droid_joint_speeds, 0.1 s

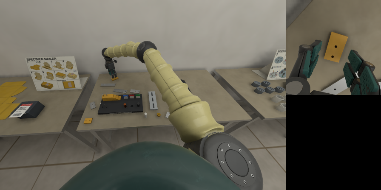R joints 101 12 47 46 -53 -71 -75, 1015 -153 56, 0 0 -100, -99 -14 0, 58. Torso joints 655. Base. Head -28 47. Camera 121 -38 653, 60 -32 -73, -47 -88 0

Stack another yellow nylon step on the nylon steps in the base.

[-0.10, -0.01, -0.04, 0.01, 0.00, 0.12, 0.02, 0.49, -0.001, 0.000, 0.000, 0.00, 0.00, 0.00]
